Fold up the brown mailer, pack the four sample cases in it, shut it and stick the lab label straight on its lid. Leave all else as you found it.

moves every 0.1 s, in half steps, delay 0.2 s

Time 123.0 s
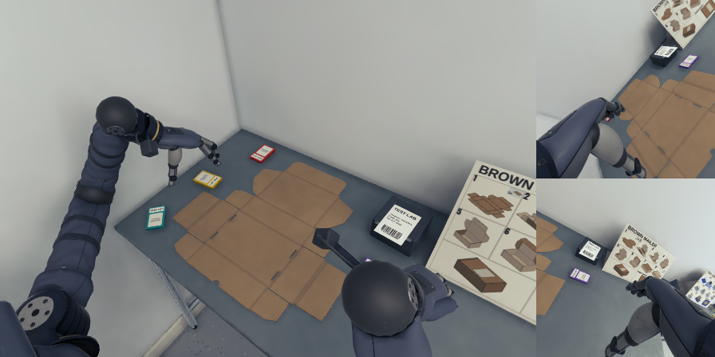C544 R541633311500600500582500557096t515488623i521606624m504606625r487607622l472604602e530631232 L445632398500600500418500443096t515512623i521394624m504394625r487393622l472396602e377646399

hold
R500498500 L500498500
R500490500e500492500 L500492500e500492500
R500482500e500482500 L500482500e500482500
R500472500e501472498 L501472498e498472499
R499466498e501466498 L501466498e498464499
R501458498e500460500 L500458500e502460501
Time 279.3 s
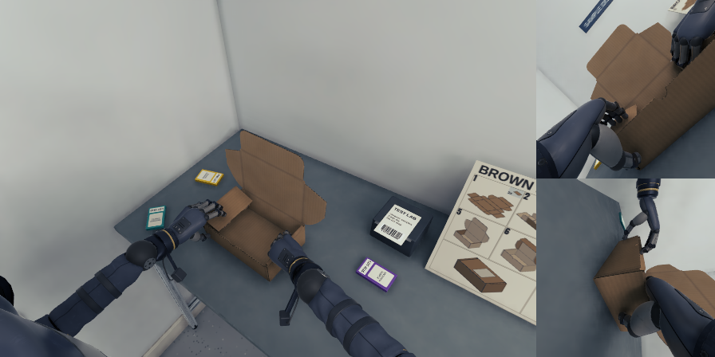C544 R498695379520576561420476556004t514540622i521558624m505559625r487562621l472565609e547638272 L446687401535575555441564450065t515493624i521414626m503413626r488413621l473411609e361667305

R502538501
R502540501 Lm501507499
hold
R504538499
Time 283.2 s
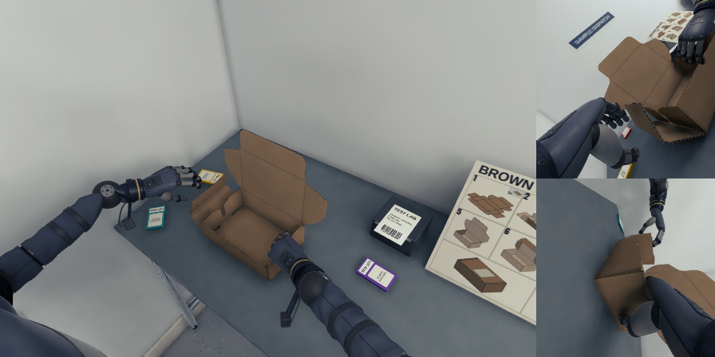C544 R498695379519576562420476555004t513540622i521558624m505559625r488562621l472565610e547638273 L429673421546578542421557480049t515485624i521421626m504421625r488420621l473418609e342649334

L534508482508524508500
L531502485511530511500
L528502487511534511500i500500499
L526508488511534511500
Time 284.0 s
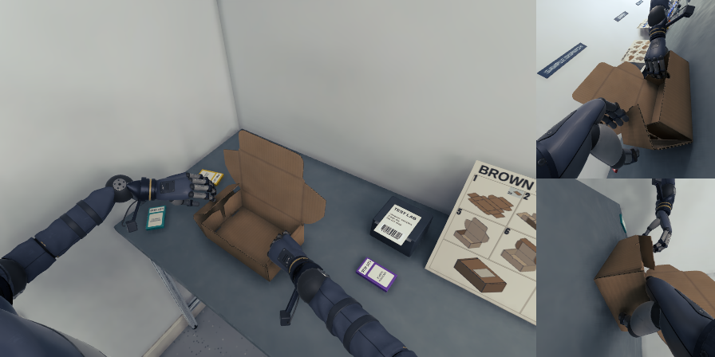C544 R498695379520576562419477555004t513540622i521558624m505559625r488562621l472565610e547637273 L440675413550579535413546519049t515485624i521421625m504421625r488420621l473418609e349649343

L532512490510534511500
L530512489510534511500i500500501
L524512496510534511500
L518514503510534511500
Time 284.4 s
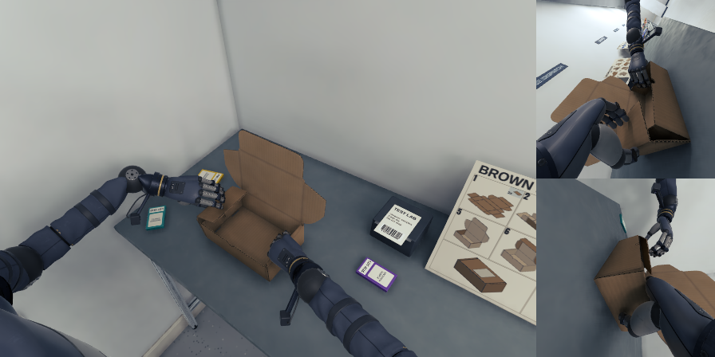C544 R498695379520576562419477555004t513540622i521558624m505559625r488562621l472565610e547637273 L446677410552581528418537544049t515485624i521421625m504421625r488420621l473418609e356648350

L514520504508526510500i500501500
L513530499504518507500
L508544500t499499500
L503552503
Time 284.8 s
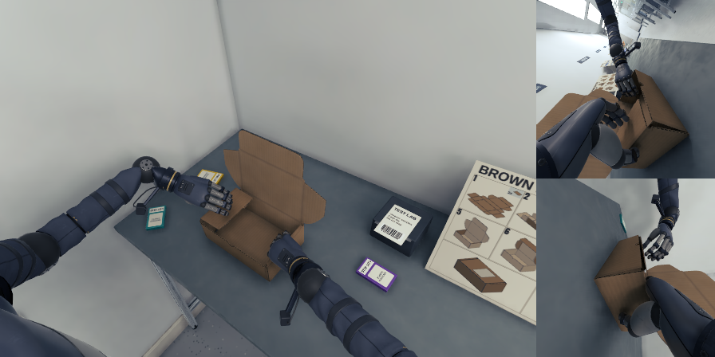C544 R498695379520576562419477555004t513540622i521558624m505559625r488562621l472565610e547637273 L450680409552583523427528563049t515486624i521421626m504421625r488420621l473418609e363646355

L499554504
L497548505
L499530504t501500500
L501512504
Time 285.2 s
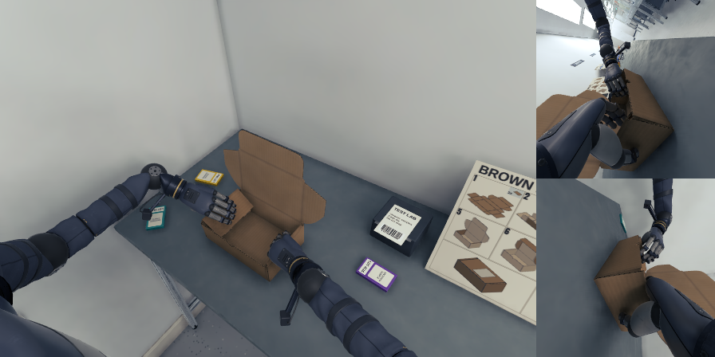C544 R498695379520576562419477555004t513540622i521558624m505559625r488562621l472565610e547637273 L450690409552583521429528564049t514485624i521421626m504421625r488420621l473418609e366648354

hold
hold
L499506510507502487500t500496500m500504500r500504500l500504500
L500510516512504476500t500495500m500510500r500510500l500510500
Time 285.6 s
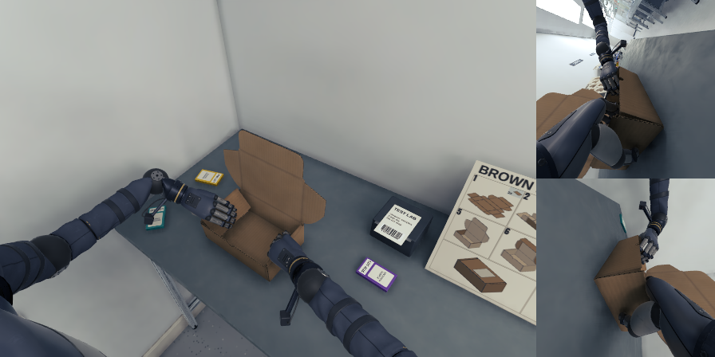C544 R498695379520576562419477555004t513540622i521558624m505559625r488562621l472565610e547637273 L450692409551583522429528564049t515485624i521421626m504421625r488420621l473418609e366648354

L495516519513502483500i500501500m500505500r500505500l500505500
L493520517511502497500t500496500i500501500m500499500r500505500l500504500
L492524514507500504500t500496500r500503500l500503500
L493528511505500503500t500496500
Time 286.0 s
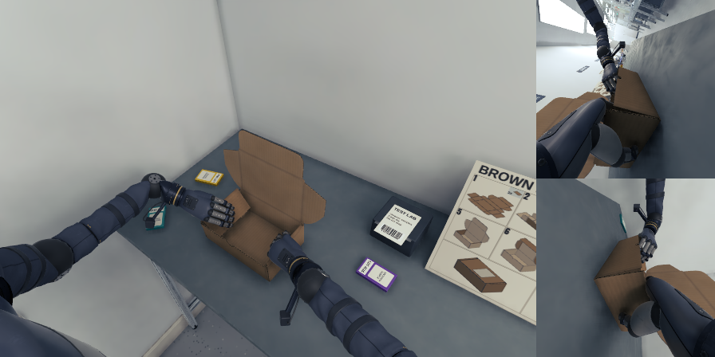C544 R498695379520576562419477555004t513540622i521558624m505559625r488562621l472565610e547637273 L450694411561575527433530568042t515481624i521420626m504426625r488427621l473425609e368650352

L493536511501500502500t500499500i500501500r500498500l500499500
L491542510498500499500t501488497i500508499m500504499r500498500
L491544510t502474491i499516497m501508498r500499500
R501524502 Lt503465486i499522496m501511497r500504499
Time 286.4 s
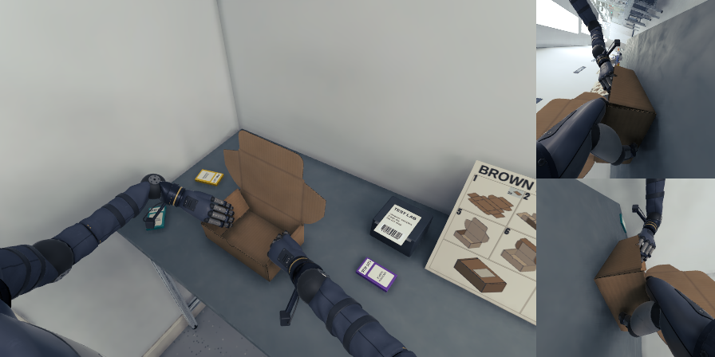C544 R498695379520576562419477555004t513540622i521558624m505560625r488562621l472565610e546637274 L450694412559575529432527569040t515477624i521419626m504424625r488428622l473427609e368650353

L491536510504504501500t504469487r500505499
L493526511508504502500t504467487i500519496m500510498l500503500e492498500
R503524505505500495500 L495518509510506503500m500509498r500503500l500505500
L497512505508506500500t504474490i500512497m500507499l500505500
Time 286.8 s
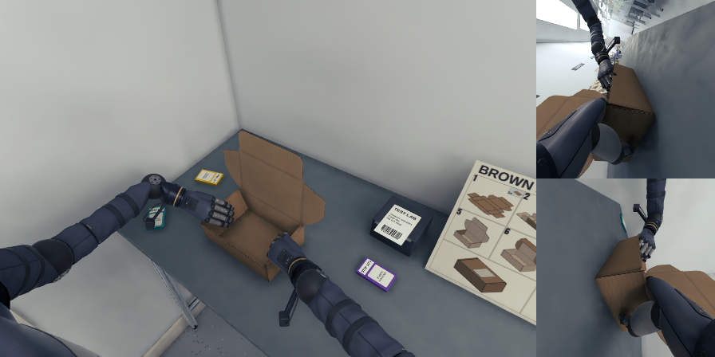C544 R497695379521576561420478555004t514540622i521558624m505559625r488562621l472565610e546638274 L449695412555578530430523567023t514469622i521430625m505431623r488432621l473426609e366649353

L499510504t502482494i499506498m500503500
Lt501490497i499502499m500501500
Lt501494498i499500500m500499500
Lt500496499i500499500m500499500r500499501
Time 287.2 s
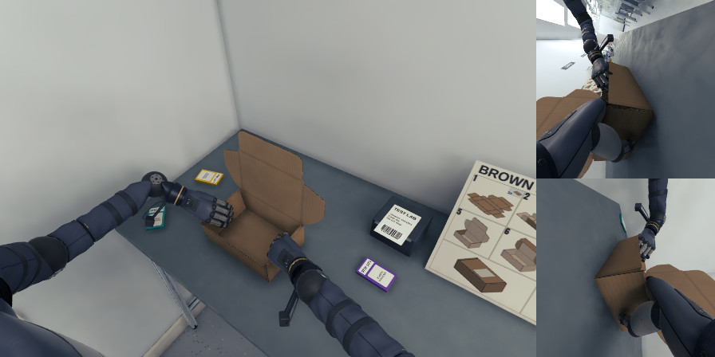C544 R497695379520576561420477555004t513540622i521558624m505559625r488562621l472565610e546638273 L449695412552579533429518569019t515467623i521433624m504434624r488434621l473431609e365649353

Lt500498499i500498500m500499500
Lt500497499i501500500
L494512509t501485495i500507499m500503499r500502499
L491514512t502472489i500515497m500508498r500504499
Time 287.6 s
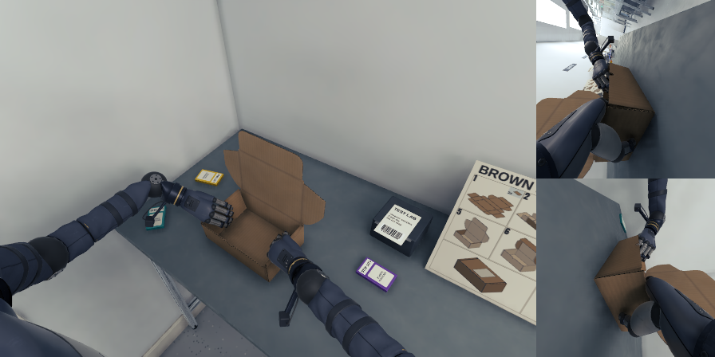C544 R497695379521576561420477555004t514540622i521558624m505559625r488562621l472565610e546638273 L449695412553578533430519569024t515470623i521429625m504432625r488433622l473431609e365649353

L491514512t503467485i499518495m500510497r500505499
Lt503470486m500509497
L494510509493502486500t503469485i499517494m500510496r500504499l499504500
L494508507486502476500m500511496r500504499
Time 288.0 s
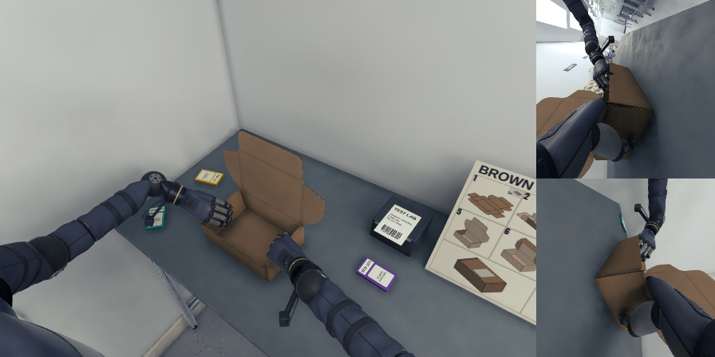C544 R497695379521576562420477555004t514540622i521558624m505559625r488562621l472565610e546638273 L448695413553578533430519569014t516464622i521434624m504435624r488436621l473431609e365648354

L496506507482502468500t503469485i499516495r500505499l500504500
L496506507482504468500
L496506507488502474500i499513495m500510496r501506498l501504499
Lt505466483i499512496r501507498
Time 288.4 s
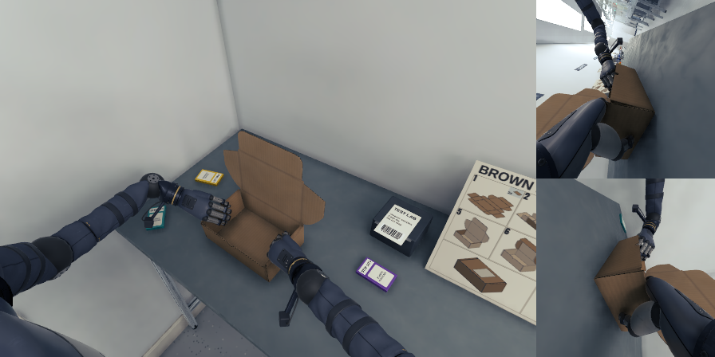C544 R497695379521576562420477555004t514540622i521558624m505559625r488562621l472565610e546638273 L448695413562574525433535566013t514465623i521437624m504436624r487435622l472433610e369649354

L497506505
Lt506466483i500510496m500509496l500504499
hold
hold
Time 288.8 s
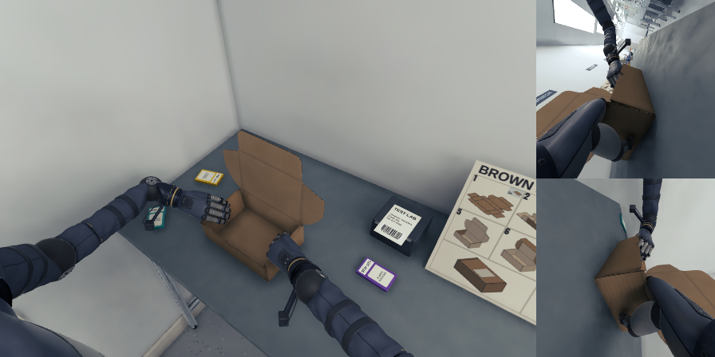C544 R497695379521576562420477555004t514540622i521558624m505559625r488562621l472565610e546638273 L448694413565573524433539564013t513466623i521438623m504437625r488435622l473432609e369650353

L497508505507508498500
L497508503514508510500
L499510504519506515500
L499512502517504513500i499510497r500507497l499503500
L502508501503504497500t505470485i499511497m501510496r500507498l499503500
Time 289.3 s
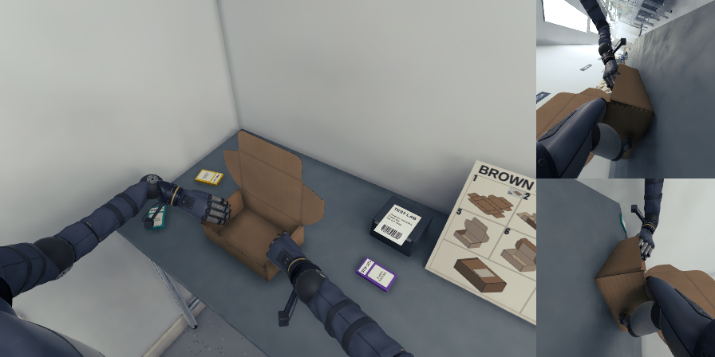C544 R497695379521576561420477555004t514540622i521558624m505559625r488562621l472565610e546638273 L448695414558576528431528567009t514462622i521439623m504438624r488437622l473433609e367649354

L502506501489502478500r500506498l499503500
L504504501483500469500t505470484l500504500
L501504502483502469500t505468483i500507498m500507497
L499504504486504476500
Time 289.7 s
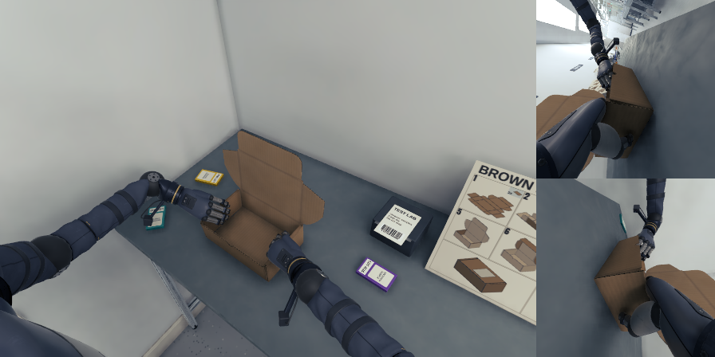C544 R497695379520576562420477555004t514540622i521558624m505559625r488562621l472565610e546638273 L448695413559576527432529567005t514462623i521443622m505442623r488439621l472435609e368650353

Lt506465482i500504499m500504498l499506499
hold
L497504503495510486500
hold
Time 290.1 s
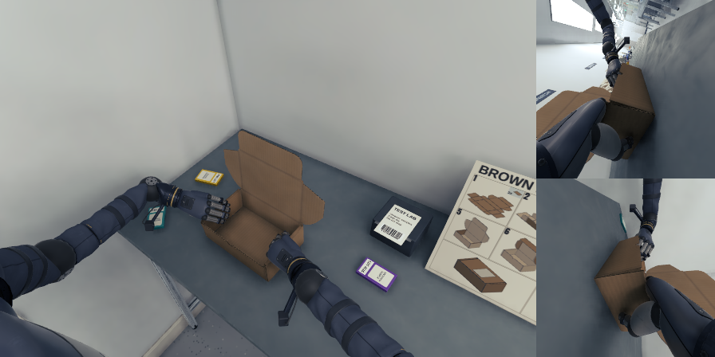C544 R497695379521576561420477555004t514540622i521558624m505559625r488561621l472565610e546638273 L448695413563573526432537563006t513465623i521444622m505442623r488439621l472433610e369650352

hold
L498506501501510496500
L498508501511510507500t508464482i500503500l499508499
L499510502512510509500
L500512500511508507500i500505499m500507497
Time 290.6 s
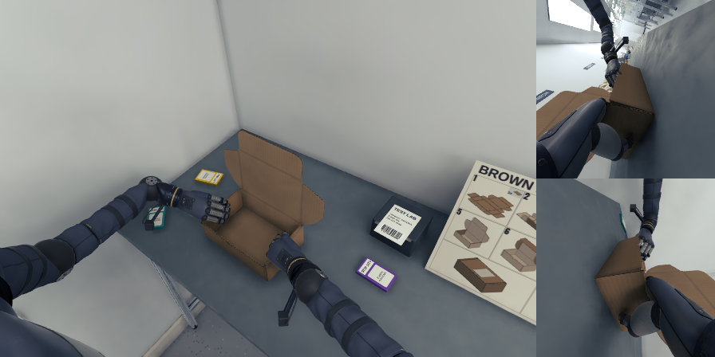C544 R497695379521576561420477555004t514540622i521558624m505559625r488561621l472565610e546638273 L448695414561575528431532565005t514463623i521443622m505442623r488439621l472434610e367650353

L502518499t506468483i499507497r500506498
L502526499499502496500
L502532499496500491500
L501538498495500488500t505469483i500512495r501504499l501504499
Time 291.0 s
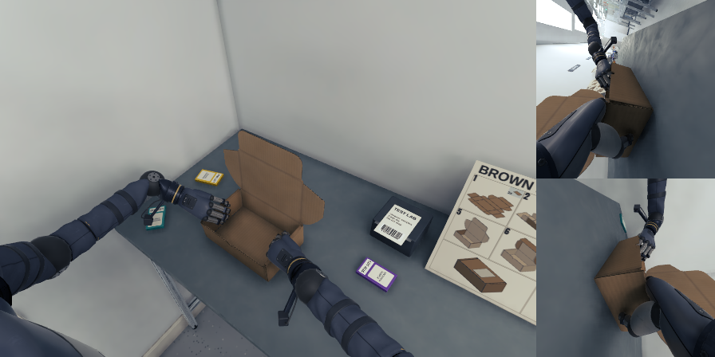C544 R497695379521576561420477555004t514540622i521558624m505559625r488561621l472565610e546638273 L448695414556577530431523569004t515460622i521442623m505441624r487439621l471436610e367649354

L501540498
L501542498
hold
L500540500
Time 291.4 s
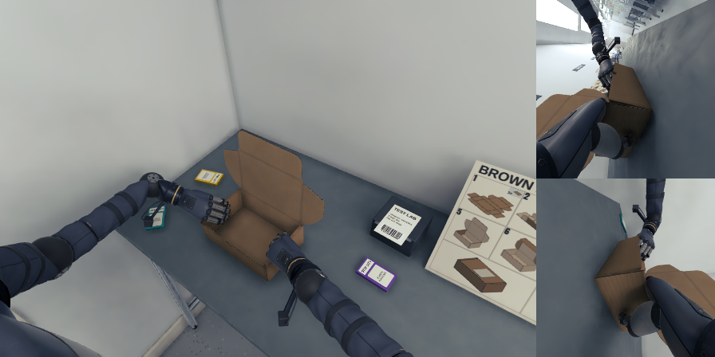C544 R497695379521576561420477555004t514540622i521558624m505559625r488562621l472565610e546638274 L448695414558576529431526567004t514461622i521443623m505441624r488439622l472435610e368649353

L500530500502504499500e501504498
L502522499506504502500e492502498
L502522499
L502522499
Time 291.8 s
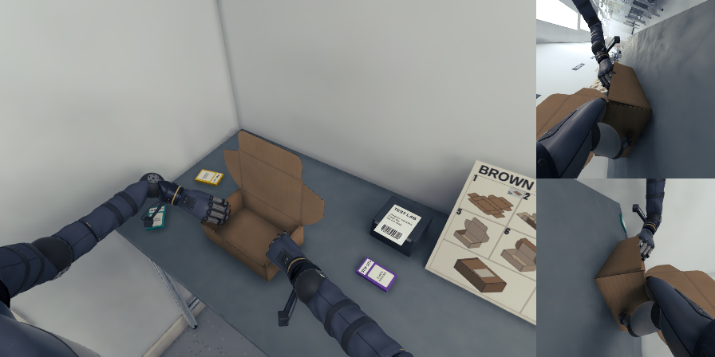C544 R497695379521576561420477555004t514540622i521558624m505559625r488561621l472565610e546638273 L448695414556577530431524568004t513460622i521442623m505441624r488438622l472435610e366648354

hold
hold
R505520503t503516493i500493497m500496498r500498499l500498500
R505516503t499500500i500499500m500499500r500499500l499500500
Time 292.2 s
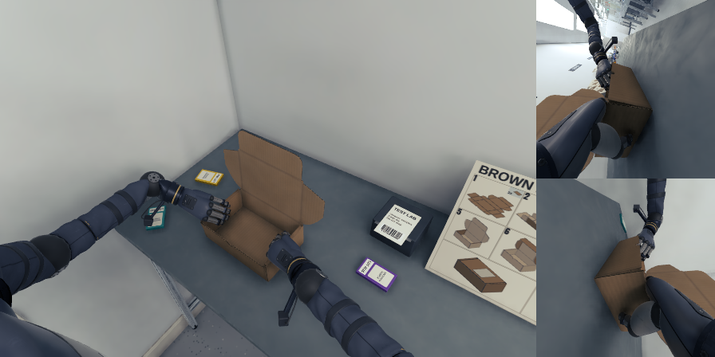C544 R497695379521576561420478555004t514540622i521558624m505560625r488562621l472565610e546638273 L448695414556577530431523569004t514460622i521442623m505441624r488439622l472436610e366648354

R505512503t500499500i500501500m500501500r500502500l500502500
R506504502t500498500i500503500m500503500r500503500l500503500
R502478499t500497500i500504500m500504500r500504500l500504500
R499450496505502497500t500490501i500509501m500508500r500508500l500507500
R496428491503508503500t501480501i500519500m500515500r500515500l500512500
